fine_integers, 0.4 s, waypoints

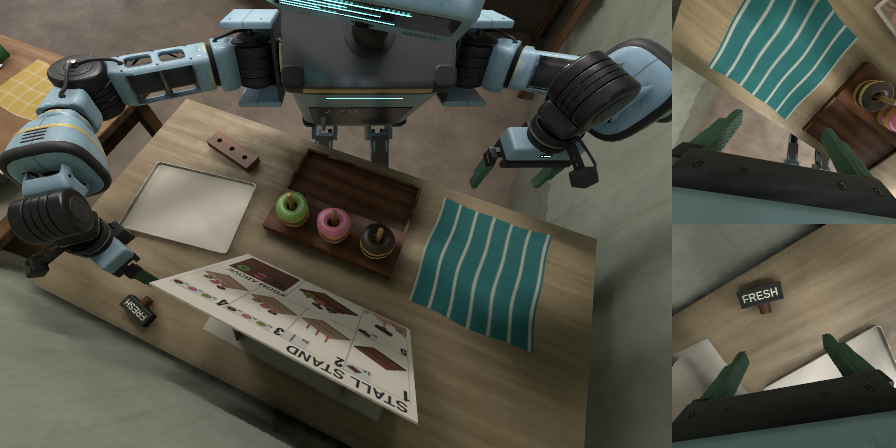R 527 -487 906, 4 -3 -100, -60 -80 0, 103. L 402 261 1025, 0 0 -100, 0 -100 0, 110. Base. Camera 717 -70 1509, -42 1 -91, 1 100 0
52677,-48701,90609,29647,-9814,794,10278,40209,26099,102542,31414,-5,23,11000,0,0,0

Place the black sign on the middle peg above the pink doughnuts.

57699,-50304,88473,29660,-9810,768,10278,40211,26092,102512,31414,-5,19,11000,3,-5,1
